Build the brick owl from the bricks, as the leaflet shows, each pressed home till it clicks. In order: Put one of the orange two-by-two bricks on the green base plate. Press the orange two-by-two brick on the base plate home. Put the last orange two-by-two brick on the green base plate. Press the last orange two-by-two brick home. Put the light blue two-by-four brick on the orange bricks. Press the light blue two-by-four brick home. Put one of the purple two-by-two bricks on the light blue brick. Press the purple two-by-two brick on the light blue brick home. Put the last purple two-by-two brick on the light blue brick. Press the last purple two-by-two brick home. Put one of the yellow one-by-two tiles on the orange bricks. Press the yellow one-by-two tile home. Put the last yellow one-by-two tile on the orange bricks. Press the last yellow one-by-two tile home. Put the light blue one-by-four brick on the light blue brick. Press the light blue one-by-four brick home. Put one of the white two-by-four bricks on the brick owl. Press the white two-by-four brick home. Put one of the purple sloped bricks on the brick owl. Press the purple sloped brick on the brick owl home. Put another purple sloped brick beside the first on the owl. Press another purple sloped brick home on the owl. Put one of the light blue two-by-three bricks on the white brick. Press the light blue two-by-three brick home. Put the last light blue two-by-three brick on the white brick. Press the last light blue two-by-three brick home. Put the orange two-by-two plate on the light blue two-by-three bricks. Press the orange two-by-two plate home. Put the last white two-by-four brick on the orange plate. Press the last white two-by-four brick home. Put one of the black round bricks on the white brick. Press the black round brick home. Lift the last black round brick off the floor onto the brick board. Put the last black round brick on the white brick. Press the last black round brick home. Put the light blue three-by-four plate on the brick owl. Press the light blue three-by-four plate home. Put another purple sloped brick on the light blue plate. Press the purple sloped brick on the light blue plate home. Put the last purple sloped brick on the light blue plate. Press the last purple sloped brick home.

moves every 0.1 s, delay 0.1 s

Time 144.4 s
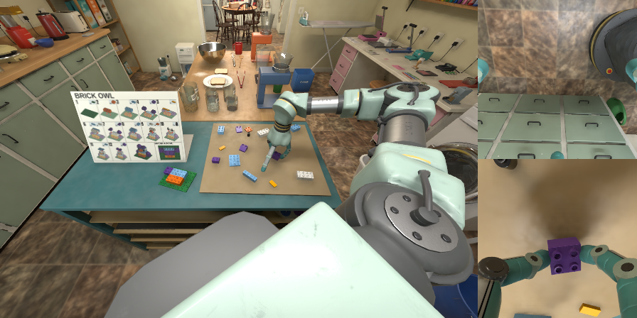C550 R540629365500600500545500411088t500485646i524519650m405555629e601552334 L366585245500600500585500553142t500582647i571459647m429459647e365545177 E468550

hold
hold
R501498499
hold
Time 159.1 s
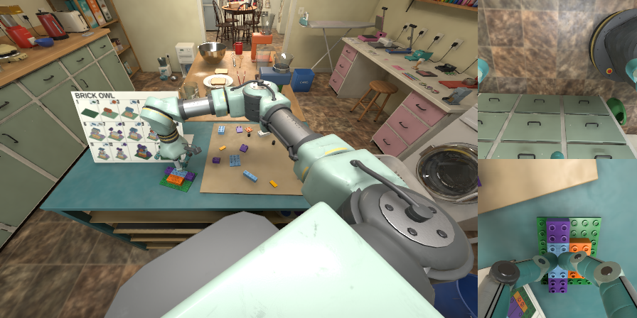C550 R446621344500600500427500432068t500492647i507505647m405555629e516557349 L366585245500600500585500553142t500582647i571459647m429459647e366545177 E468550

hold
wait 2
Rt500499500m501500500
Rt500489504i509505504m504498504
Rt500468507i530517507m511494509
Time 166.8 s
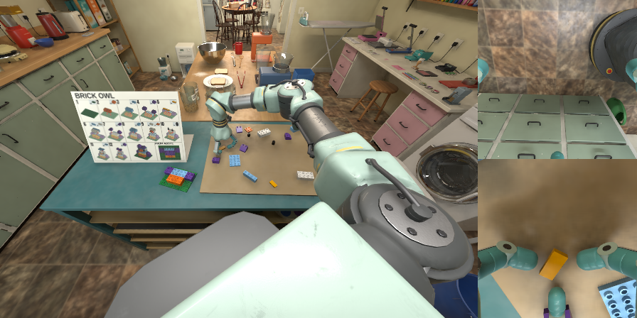C550 R480638388500600500564500423042t500471632i525514633m475514632e541557358 L365583249500600500585500553142t500582647i571459647m429459647e365543181 E468550

hold
hold
R502500499
R502501499
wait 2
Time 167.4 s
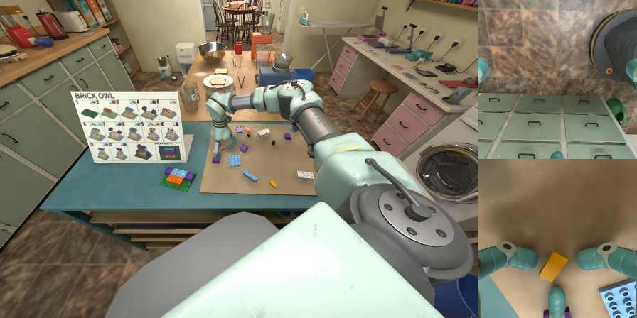C550 R480639388500600500564500423042t500471632i525514633m475514632e541558358 L365583249500600500585500553142t500582647i571459647m429459647e365543181 E468550

R501500499
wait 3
R502500499
R502501499
hold
R501501499
hold
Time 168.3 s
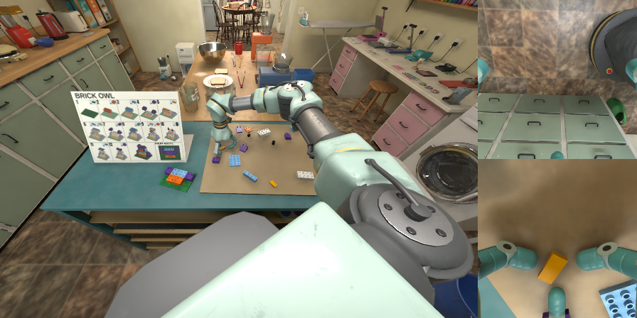C550 R481640388500600500564500423042t500471632i525514632m475514632e541558358 L365583249500600500585500553142t500582647i571459647m429459647e365543181 E468550

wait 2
R501500500t500505500i497498500m503499500
R502499500t500506501i496498501m504498501
Rt500505500
R502499499t500503500i496498500m504498500
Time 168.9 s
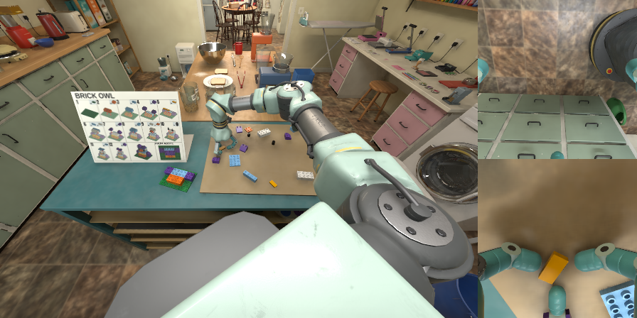C550 R482641383500600500563500423034t500476633i522513633m478513633e542560353 L366585245500600500585500553142t500582647i571459647m429459647e366545177 E468550

Rt500503500i496497500m504498500
Ri496497500m504498500
Rt500503500i496498500m504498500
Rt500503500i496498500m504498500
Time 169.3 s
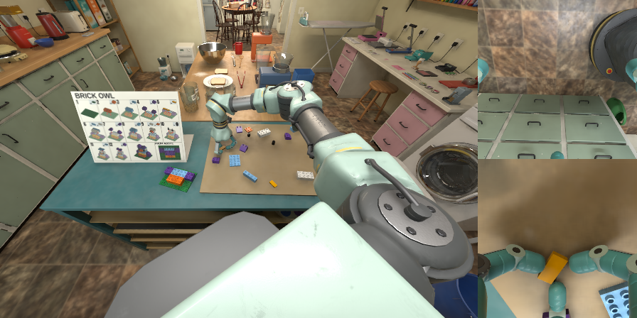C550 R481640388500600500564500423025t500479633i518510633m482510633e541558358 L365583249500600500585500553142t500582647i571459647m429459647e365543181 E468550

Rt500504500i496498500m504498500
Rt500504500i496498500m504497500
Rt500504500i496498500m504497500
Rt500499500i496497500m504497500
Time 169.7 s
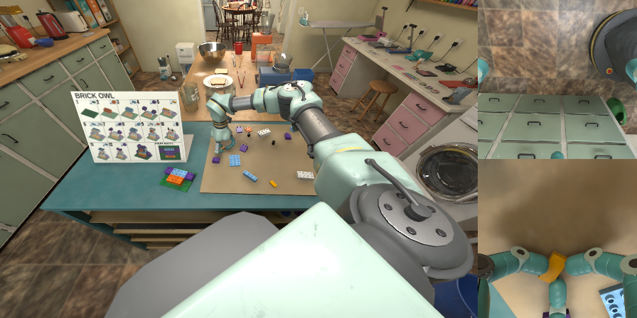C550 R481639388500600500564500423016t500483633i513509633m487508633e541558358 L365583249500600500585500553142t500582647i571459647m429459647e365543181 E468550

Ri496497500m500499500
Ri496497500m499500500
Ri495497500
R501498500i495497500
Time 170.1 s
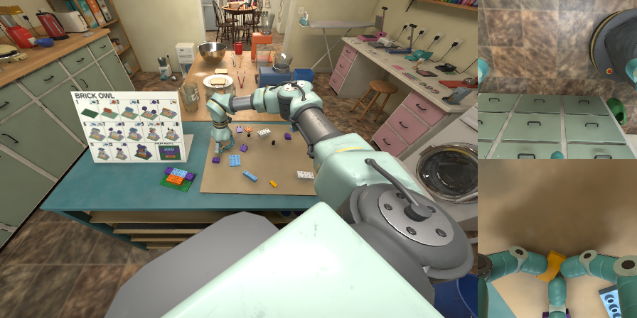C550 R482641383500600500563500423014t500481633i509506633m487507633e542560353 L366585245500600500585500553142t500582647i571459647m429459647e366545177 E468550

R501496499i495497500
R501493499t500502499i499499499m502499499
R501491499t500505498i497498496m505497497
R501488500t500505498i497498496m506497497
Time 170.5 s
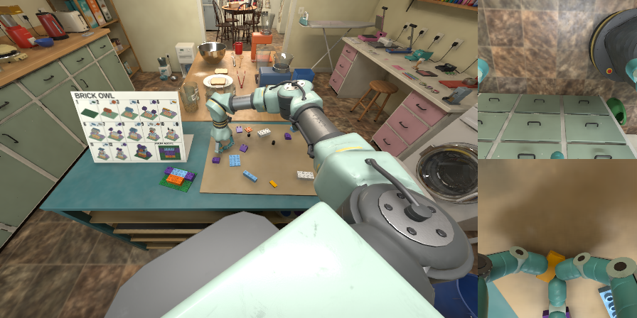C550 R481638387500600500564500423010t500482632i505504632m488507632e541557358 L365583249500600500585500553142t500582647i571459647m429459647e365543181 E468550

R501487500
R501486500i498497498m502497498
R502486499t500504498
R502487499
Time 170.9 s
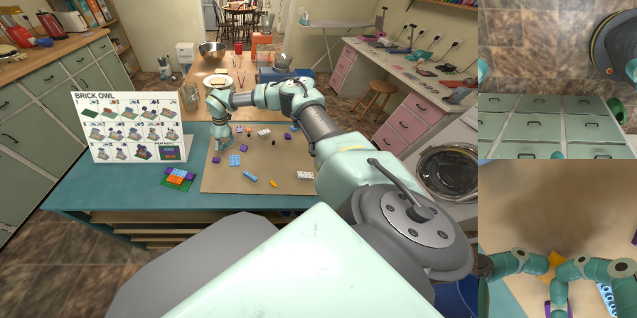C550 R480635388500600500564500423007t500483633i504504632m491507631e542555358 L365583249500600500585500553142t500582647i571459647m429459647e365543181 E468550

R501487499
R501490500t500506497i497497497m502496498
hold
hold
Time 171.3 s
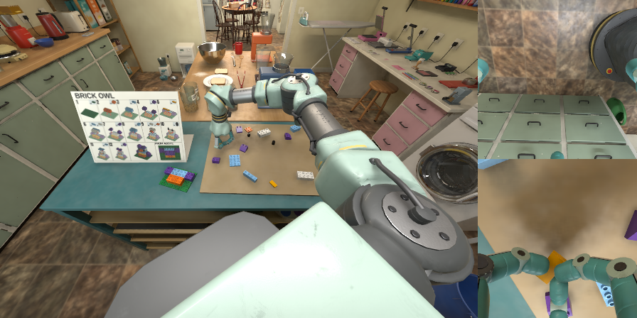C550 R480631388500600500564500423007t500483633i504503631m491507631e542553358 L365583249500600500585500553142t500582647i571459647m429459647e365543181 E468550

hold
hold
R501503499
R501508499t500506496i498498499m501495500
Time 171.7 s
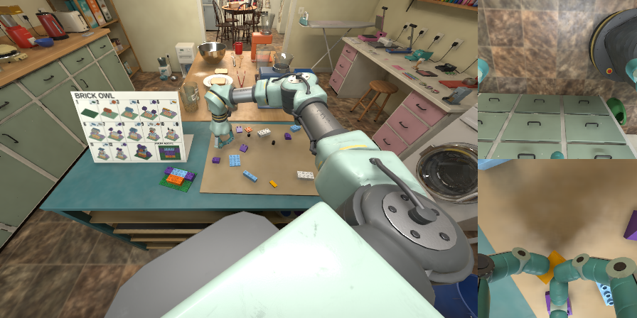C550 R481631388500600500564500423006t500483633i504503631m491507630e542553358 L365583249500600500585500553142t500582647i571459647m429459647e365543181 E468550

R501512499
R501513499
R501512500t500504498i496497497m505498497
R501511499
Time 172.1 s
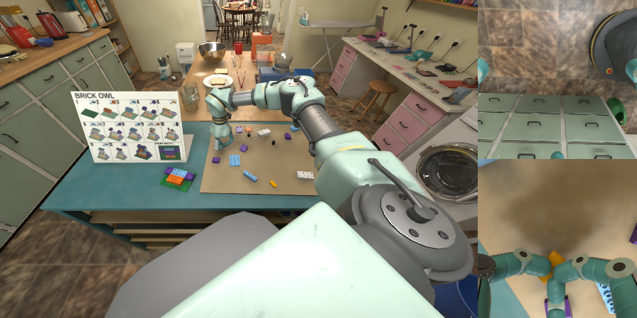C550 R480636388500600500564500423004t500485632i503503631m490504632e541556358 L365583249500600500585500553142t500582647i571459647m429459647e365543181 E468550

R502509499
R501507499
hold
hold
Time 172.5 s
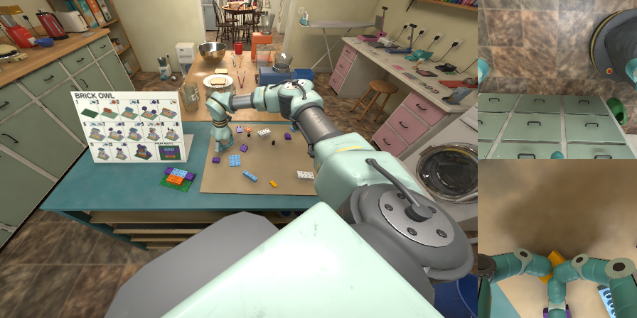C550 R480638388500600500564500423004t500485632i503503631m491505632e541557358 L365583249500600500585500553142t500582647i571459647m429459647e365543181 E468550

hold
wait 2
R501501499
hold
hold
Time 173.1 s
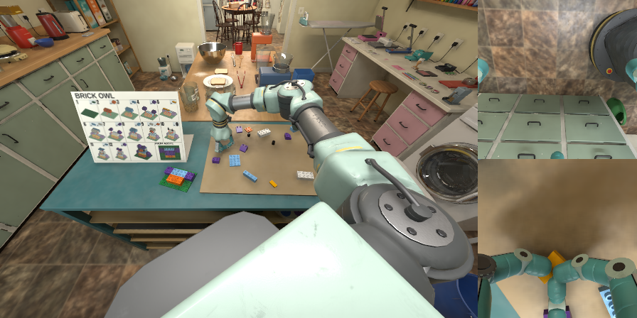C550 R480639388500600500564500423004t500485632i503503631m491505632e541557358 L365583249500600500585500553142t500582647i571459647m429459647e365543181 E468550

hold
Rt500502499i498499499m502499499
Rt500500501i499500500m501500500
Rt500498500i501501500m499501500
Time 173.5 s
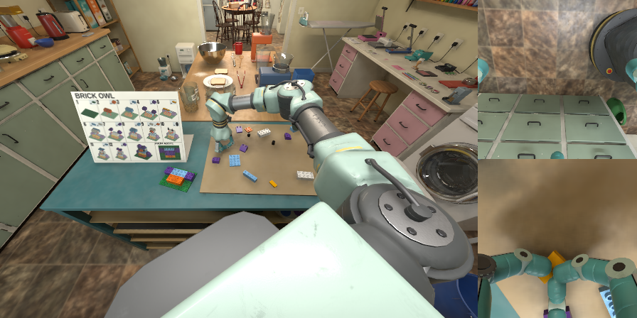C550 R482640383500600500563500423004t500485632i503503631m491505632e542559353 L366585245500600500585500553142t500582647i571459647m429459647e366545177 E468550

Rt500497500i503501500m497501500
Rt500495500i504502500m496502500
Rt500491502i512507501m493504500
Rt500481501i522512501m487508500
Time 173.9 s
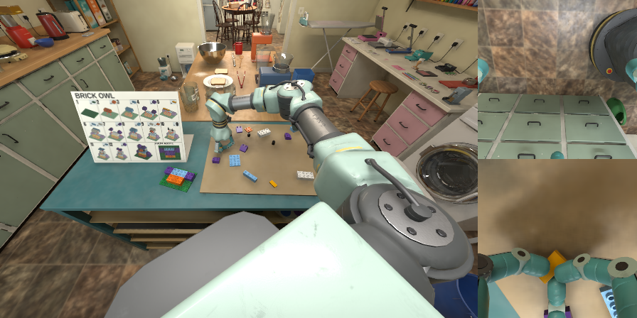C550 R481641383500600500563500423012t500482631i507504630m486507632e542559353 L366585245500600500585500553142t500582647i571459647m429459647e366545177 E468550

Rt500480502i525514501
Rt500492500i515508501m493505501
Rt500504500i504502501m497502501
Ri498499501
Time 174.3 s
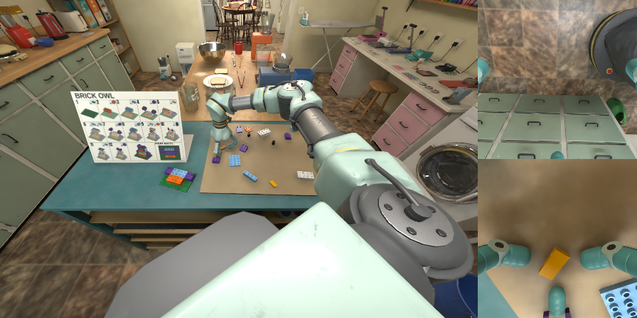C550 R480639388500600500564500423047t500467633i528516632m476514633e541558358 L365583249500600500585500553142t500582647i571459647m429459647e365543181 E468550

Ri497498501
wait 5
R501498499
hold
hold
R502499501500502500500
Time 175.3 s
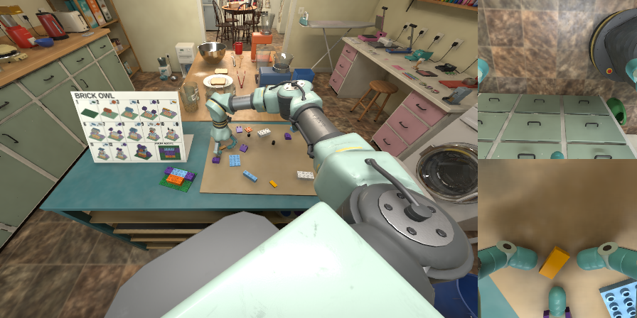C550 R480639387500600500564500423042t500471633i525515633m475514633e541558358 L365583249500600500585500553142t500582647i571459647m429459647e365543181 E468550

R503499503500504500500
R503500503
hold
hold
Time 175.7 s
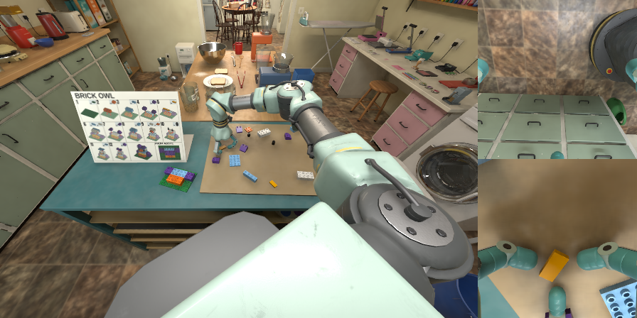C550 R481639388500600500561500421042t500471633i525515633m475514633e541558358 L365583249500600500585500553142t500582647i571459647m429459647e365543181 E468550

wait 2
Rt500510500i493496500m507496500
Rt500503499i498499499m502499499
Rt500504499i496498498m504498498
Rt500503500i496497500m504498500
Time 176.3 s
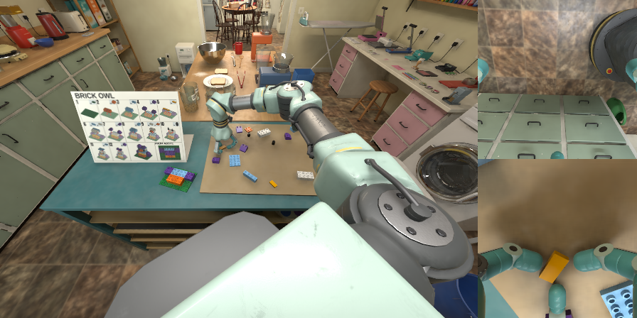C550 R481639389500600500561500421033t500476632i522513632m479512632e541558358 L365583249500600500585500553142t500582647i571459647m429459647e365543181 E468550

Rt500503501i497498501
Rt500503500i497498501m503498501
Rt500503500i496498500m503498500
Rt500501500i499500500m501500500
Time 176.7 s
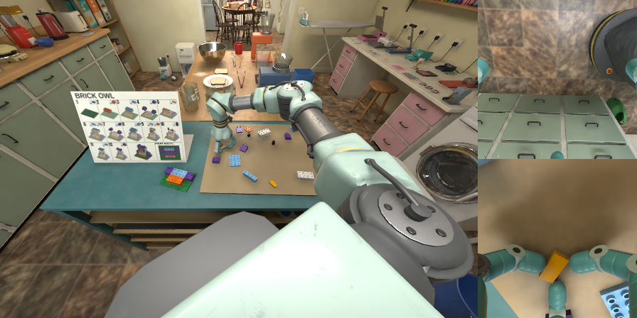C550 R481639388500600500561500421025t500479633i518510633m483510633e541558358 L365583249500600500585500553142t500582647i571459647m429459647e365543181 E468550

Rt500501499i497498498m503498498
Rt500503498i495497497m506497497
Ri494497497m506496497
Rt500503498
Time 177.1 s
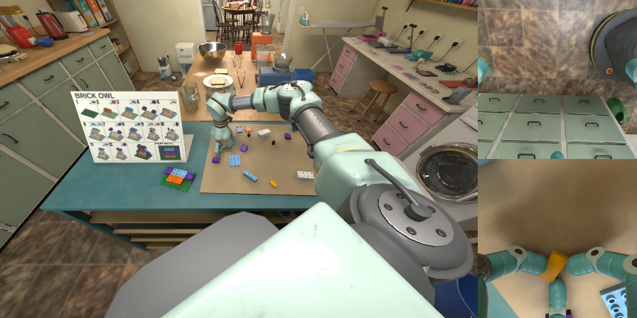C550 R481639388500600500561500421019t500481632i514509631m487509631e541558358 L365583249500600500585500553142t500582647i571459647m429459647e365543181 E468550

Rt500504499i498497499
Rt500504498
hold
Rt500504498m500497499
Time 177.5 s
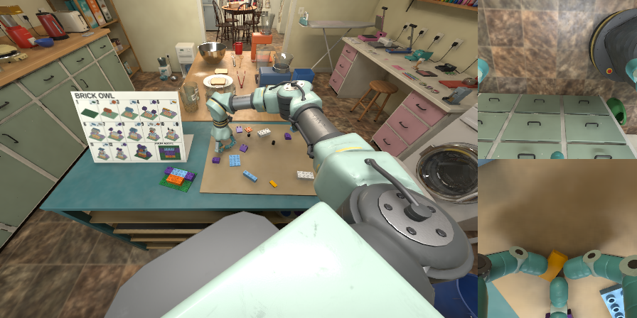C550 R481639389500600500561500421016t500481632i512509631m489508631e541558358 L365583249500600500585500553142t500582647i571459647m429459647e365543181 E468550

Rt500503499i501497500m499497500
Ri502497500
Rt500502499m498497500
R501498499i503498501m498497501
R501497499m498498501
R501495500
R501492499t500502499i501499500
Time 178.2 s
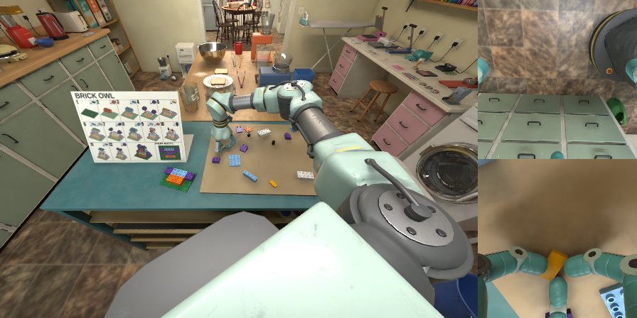C550 R481639389500600500561500421018t500481632i514508632m487508632e541558358 L365583249500600500585500553142t500582647i571459647m429459647e365543181 E468550

R501490499
R501488499i499500499m500499499
R502490499
Rm501499499
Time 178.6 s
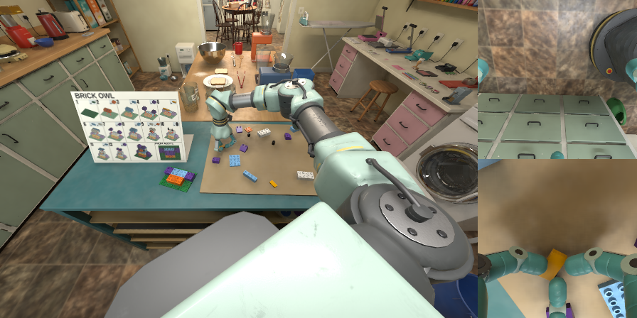C550 R481636388500600500561500421018t500481632i514509632m487508632e541556358 L365583249500600500585500553142t500582647i571459647m429459647e365543181 E468550

R502496499i499498499
Rt500503499i498498499m503498498
hold
Ri498498499
